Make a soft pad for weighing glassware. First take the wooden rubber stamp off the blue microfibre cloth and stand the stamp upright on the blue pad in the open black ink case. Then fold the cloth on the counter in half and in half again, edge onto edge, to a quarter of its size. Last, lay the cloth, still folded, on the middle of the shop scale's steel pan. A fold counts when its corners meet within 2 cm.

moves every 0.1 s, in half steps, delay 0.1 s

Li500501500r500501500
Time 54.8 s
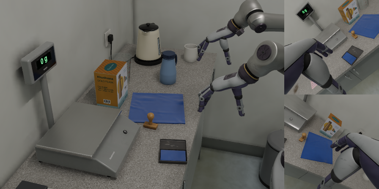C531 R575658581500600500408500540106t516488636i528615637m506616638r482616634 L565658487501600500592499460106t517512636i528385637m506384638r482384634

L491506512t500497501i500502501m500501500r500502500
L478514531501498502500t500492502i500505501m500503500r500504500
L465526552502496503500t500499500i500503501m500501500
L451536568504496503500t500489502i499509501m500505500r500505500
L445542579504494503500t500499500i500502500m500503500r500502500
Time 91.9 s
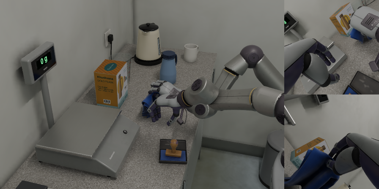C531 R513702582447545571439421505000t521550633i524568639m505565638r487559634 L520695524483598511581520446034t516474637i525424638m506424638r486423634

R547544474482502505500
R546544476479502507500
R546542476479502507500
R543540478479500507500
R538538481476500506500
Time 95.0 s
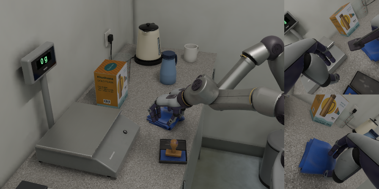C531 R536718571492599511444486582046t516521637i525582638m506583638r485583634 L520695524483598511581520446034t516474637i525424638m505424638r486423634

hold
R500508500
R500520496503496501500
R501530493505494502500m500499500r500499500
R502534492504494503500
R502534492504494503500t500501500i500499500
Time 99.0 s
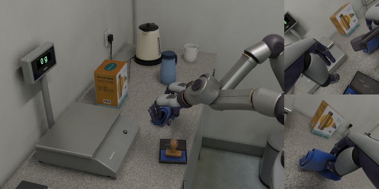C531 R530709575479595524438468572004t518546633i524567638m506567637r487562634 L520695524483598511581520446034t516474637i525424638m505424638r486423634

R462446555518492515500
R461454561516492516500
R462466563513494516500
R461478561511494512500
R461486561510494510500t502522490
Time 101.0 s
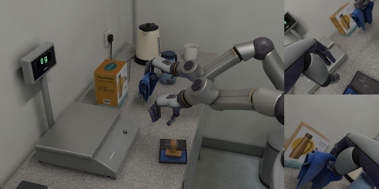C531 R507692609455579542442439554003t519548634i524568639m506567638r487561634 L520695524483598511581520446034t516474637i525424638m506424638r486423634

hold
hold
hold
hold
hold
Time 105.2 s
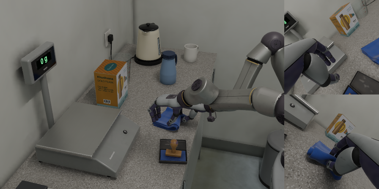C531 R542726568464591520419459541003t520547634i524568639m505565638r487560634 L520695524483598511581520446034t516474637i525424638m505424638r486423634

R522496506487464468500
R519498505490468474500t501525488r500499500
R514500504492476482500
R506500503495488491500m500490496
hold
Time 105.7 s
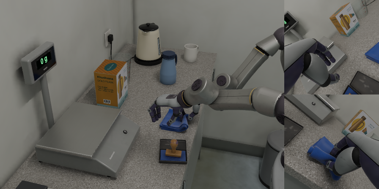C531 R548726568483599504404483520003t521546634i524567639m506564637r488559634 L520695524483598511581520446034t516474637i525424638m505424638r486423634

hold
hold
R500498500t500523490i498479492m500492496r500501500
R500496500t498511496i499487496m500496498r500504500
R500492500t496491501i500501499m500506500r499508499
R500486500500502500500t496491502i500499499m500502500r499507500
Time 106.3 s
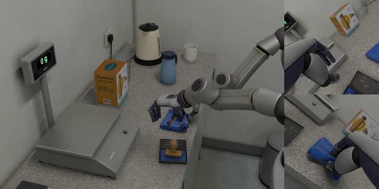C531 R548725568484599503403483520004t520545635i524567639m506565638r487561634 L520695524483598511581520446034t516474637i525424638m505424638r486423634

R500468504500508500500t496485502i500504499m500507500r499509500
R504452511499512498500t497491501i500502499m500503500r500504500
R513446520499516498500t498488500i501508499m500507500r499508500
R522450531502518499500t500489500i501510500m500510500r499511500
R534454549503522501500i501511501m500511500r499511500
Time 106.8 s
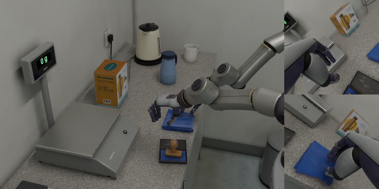C531 R550714572485599504406484530029t516528637i524573637m506573638r486573634 L520695524483598511582520446034t516474637i525424638m505424638r486423634

R545456564501526502500r499508500
R552458572500528500500m500503500
R550460573502528499500i500501500
R551462575502526499500
R551464575502526499500
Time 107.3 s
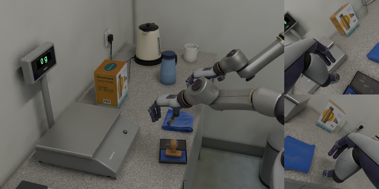C531 R562703590485599508416483551045t516521637i525582638m505582638r485583634 L520695524483598511581520446034t516474637i525424638m505424638r486423634

R552462576503526501500
R546464570503524501500
R538470556500520500500
R527478540500514500500
R514488522502508499500
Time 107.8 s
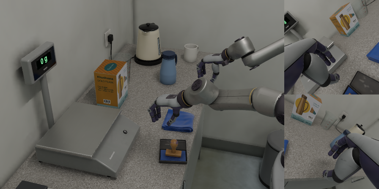C531 R575694608487599511429483568045t516521637i525582638m506582638r485583634 L520695524483598511581520446034t516474637i525424638m506424638r486423634

hold
hold
hold
L509504516499512498500t500503500i500497500m500497500r500497500
L516506532496528497500
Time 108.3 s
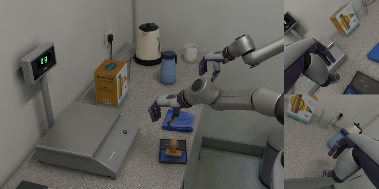C531 R576693610488598512430483569045t516521637i525582638m505582638r485583634 L520695524484598511581520445034t516474637i525424638m506423638r486423634

L520508544494538497500t500507500i501493500m500493500r499493500
L522508547494542497500t500501500i500499500m500499500r500499500
L526512554493546495500t500505500i500495500m500495500r500495500
L526516559494550494500t500501500i500499500m500499500r500499500
L529520564494552494500t500507500i501494500m500493500r499493500
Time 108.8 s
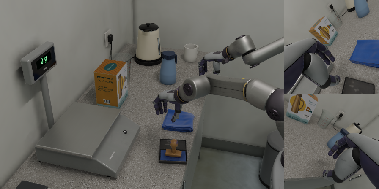C531 R576693610488598512430482569045t516521637i525582638m506582638r485583634 L526698537491599510555513418046t516479637i525418638m506417638r485417634

L530522566494554494500t501509500i501491500m500491500r499491500
L534534573495554496500
L533546576495550498500
L531556577495548498500t500502500
L528560571495546498500
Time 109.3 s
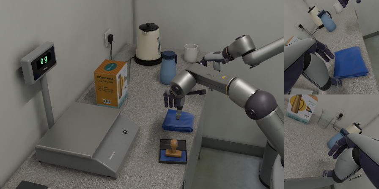C531 R576693610488598512430482569045t516521637i525582638m505582638r485583634 L535707556499600507510507401064t517489637i526408638m505408638r484408634

L525552562497540499500
L522538547497530499500
L514522529499518498500
L505510513
L498502501500500500500
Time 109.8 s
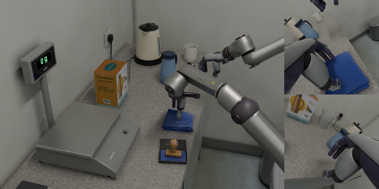C531 R576693610488598512430482569045t516521637i525582638m506582638r485583634 L541717569501600505482505402065t517489637i526408638m505408638r484407634

hold
hold
L500510500
L502526499
L503536501
L503536501
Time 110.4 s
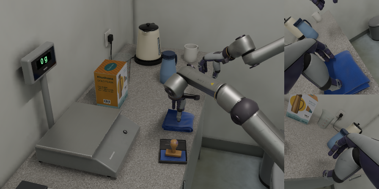C531 R576693610488598512430483569045t516521637i525582638m506582638r485583634 L541720569501600504482504402065t517489637i526408638m506408638r484407634

L503528501
L500516500
L501510502
L501510502t500499500i500502500m500501500r500501500
L500508500t500495500i499505500m500505500r500505500
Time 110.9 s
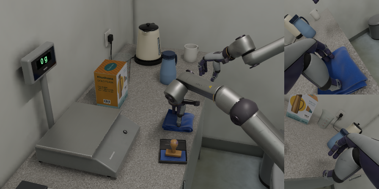C531 R576693610488598512430483569045t516521637i525582638m506582638r485583634 L541727569501600504482504402065t516489637i526408638m505408638r484407634

L500508500
Li500505500m500505500r500505500
Lt500495500
L501508502t500497500i500501500m500501500r500504500
Lt501484498i499508499m500504499r500505500
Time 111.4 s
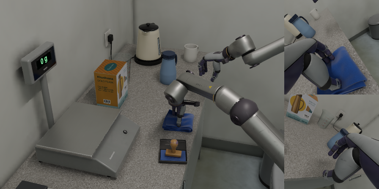C531 R576693610488598512430483569045t516521637i525582638m505582638r485583634 L541727569501600504482504402058t516487637i526413638m505413638r485413634

Lt502472495i499516498m500508498r500505500
L500508500t503467493i498519497m500511498r500504500
L500508500t503472492i499518496m500512498r501506500
Lt502483495i499513497m500510499r501508500
L500506500t500493499i499509499r501509500
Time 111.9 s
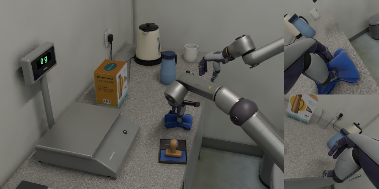C531 R576693610488598512430483569045t516521637i525582638m506582638r485583634 L541728570501600504482505402018t518459632i524428636m506423636r486420634

L500508500t500500501i500506499m500504500r501507500
Lt499502502i500505500m500503501r501506500
L499510498t499504502i500503500r500505500
Lt499505502i500502500
Li500502500r500504499
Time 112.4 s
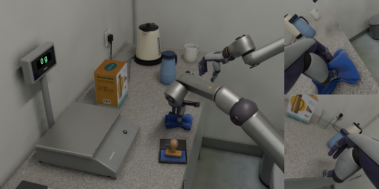C531 R576693610488598512430483569045t516521637i525582638m505582638r485583634 L541728570501600505482505402017t518462634i524429637m506428637r487430634

Lt499504501
L501510497t499503501m500502500
Lt500493498i499507498m500504499
Lt501482494i499514496m500508498
Lt502474490i499518494m500510497r500502500
Lt502475490i499517494
Lt502476490i499517494m500509497r500502500
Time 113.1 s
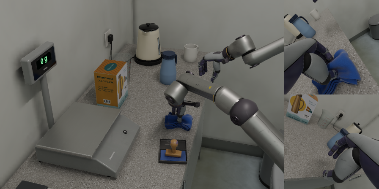C531 R576693610488598512430483569045t516521637i525582638m505582638r485583634 L541728570501600505482505402013t518461634i524432637m506431637r487433634

Lt502476490m500509497r500503500
Lt502476490i499518494m500510497
Lt502475489m500510496r500503500
Li498519493m500510496r500503500
Lt502474489m500511496
Lr500503499
hold
Li498519493
Lt502473489
Li498520493
L499496498m500511495r500503500
L500478496m500512495
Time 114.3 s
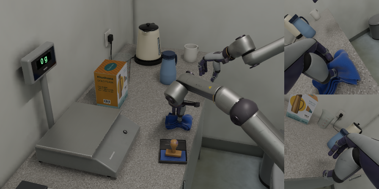C531 R576693610488598512430483569045t516521637i525582638m506582638r485583634 L541728570501600505482505402010t518460635i524433638m505433638r487437634

L499458489497496499500t503472488i498521492
L496438484500494500500r500503499
L490428483500492500500m500512495
L484424479500484500500
L477422476502472499500t503471487i498521491
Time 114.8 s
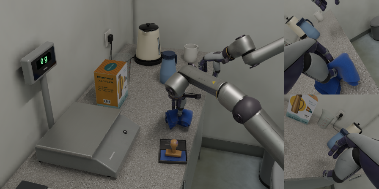C531 R576693610488598512430483569045t516521637i525582638m505582638r485583634 L540715566501600504486504401010t518460635i524434638m506433638r487439634

L468420467503460501500m500513495
L462422464503456501500
L463424463503458501500r500502499
L469438469503464501500i498521491r500503499
L483464482503478501500i498521492
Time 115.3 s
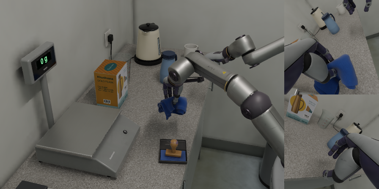C531 R576693610488598512430483569045t516521637i525582638m505582638r485583634 L532694558500600506520506402010t516460635i524434638m506434639r487439634

hold
Lt505470487
L498500501i498521491
Lm500514494
L500500500
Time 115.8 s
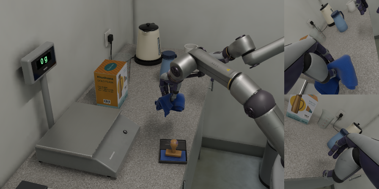C531 R576693610488598512430483569045t516521637i525582638m505582638r485583634 L529689556499600507529507405010t515460636i524435638m505434639r487439634

Li498522491
hold
Lr500503499
Lt505469486
L490496494501492502500
L473486481505476504500
L455478465507462505500
L445472455508452507500
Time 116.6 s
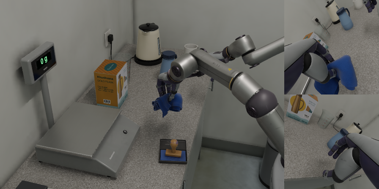C531 R576693610488598512430483569045t516521637i525582638m505582638r485583634 L526688553496600509540510409010t514460636i524435638m506434639r487439634

L439472452508446507500
L440470453508446510500r500504499
L438476454508446510500r501507497
L437482453508446510500
L434488452511452515500
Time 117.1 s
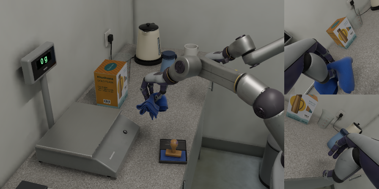C531 R576693610488598512430483569045t516521637i525582638m506582638r485583634 L509681541485598511577519440009t512460635i524436638m505433639r487439635

L436496451511464524500
L437502453512474530500m500515493
L439508456512478530500t509469487
L438514459511478528500
L435518461512476530500
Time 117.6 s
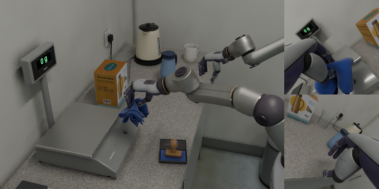C531 R576693610488598512430483569045t516521637i525582638m505582638r485583634 L490681528460591513584542467009t511460635i524436638m506433639r487440634

L432520465512478530500
L433522473510484526500
L438522487509490520500
L438526500506496515500
L439528509504500511500
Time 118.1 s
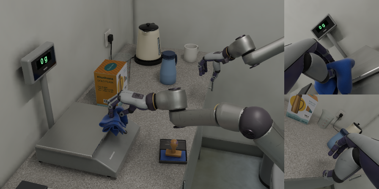C531 R576693610488598512430482569045t516521637i525582638m506582638r485583634 L472686521439578513577562484008t511459635i524436638m505433640r487440634

L441528513503502510500
L442526514503500510500i498521491
L444522515502500508500
L449518515
L450512514
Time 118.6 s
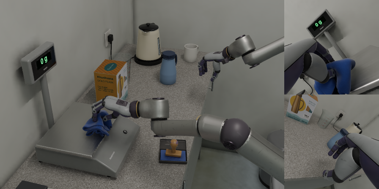C531 R576693610488598512430482569045t516521637i525582638m506582638r485583634 L456693525434574515572567484008t511459635i524436638m506433640r487440634

L451512516
L458512514
L464514513
L472516511
L478520510
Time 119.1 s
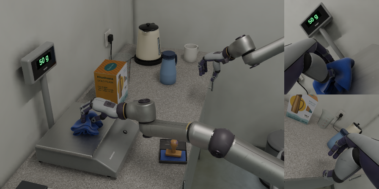C531 R576693610488598512430482569045t516521637i525582638m506582638r485583634 L445697528434574515572567484008t511459635i524436638m506433640r487440634

L487512505
hold
hold
hold
L498498501500500500500
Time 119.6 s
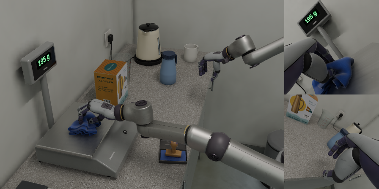C531 R576693610488598512430483569045t516521637i525582638m505582638r485583634 L443699529434574515572568484008t511459635i524436638m505433640r487440634

L498494501t508477491i499517493m500513494r500503498
L500492500t506494498i500504497m500503496r499495499
L500492500t505502501i500500499m500502497r499494499
L501488502t505510502i501493500m500496498r499491499
L503484501t506507502i500497500m500500499
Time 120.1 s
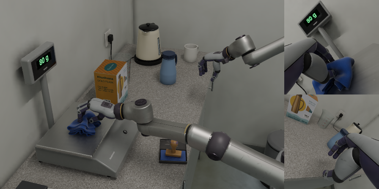C531 R576693610488598512430483569045t516521637i525582638m506582638r485583634 L443697529434574515572567484014t513462636i524433638m506431638r487434634

L512470498502498503500t505510501i501492500m500494499r499492500
L523454492500498504500t503505500i500497499m500499499r500498500
L533448486500498504500t502509500i501494500m500494500r499494500
L539450480t499509499i501491500m500491500r499491500
L549450468498500488500t498512499i501487500m500486500r499487501
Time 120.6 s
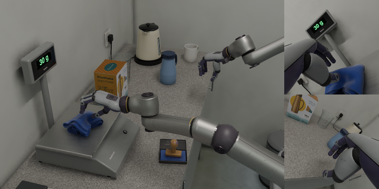C531 R576693610488598512430483569045t516521637i525582638m505582638r485583634 L448687527431571514570570485034t519475637i525425638m506425638r486425633

L562452459494502473500t498509500m500489500r499489500
L572462448494504469500t499505500
L575472438492504470500
L570482429493508474500r500499500
L564494426493512479500
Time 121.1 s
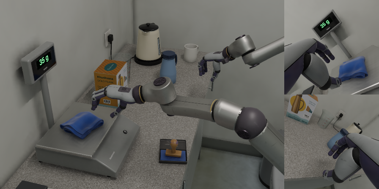C531 R576693610488598512430483569045t516521637i525582638m506582638r485583634 L467677514449585512583552480056t517485637i526413638m505413638r485412633

R500498500 L561496416494512481500
L562496418494512481500
L560498419495512482500
L555502426493512483500
L548500434494508485500
